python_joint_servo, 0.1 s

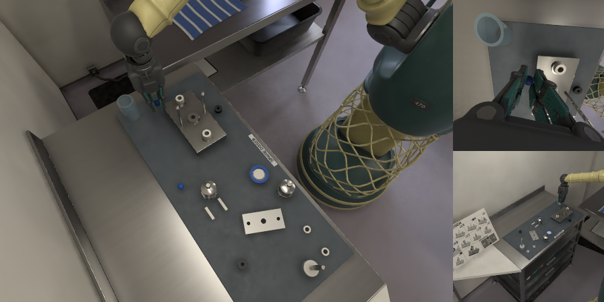R joints 148 34 -4 79 -29 -66 -73, 770 -609 122, 0 0 -100, -89 46 0, 15. Torso joints 524. Camera 995 -165 755, -34 -26 -90, -64 76 2
arm.servo_j([2.592, 0.590, -0.063, 1.380, -0.505, -1.147, -1.266])
arm.gripper.move(0.015)
torso.move(0.524)

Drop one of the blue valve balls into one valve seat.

arm.servo_j([2.665, 0.608, -0.094, 1.473, -0.537, -1.128, -1.301])
arm.gripper.move(0.010)
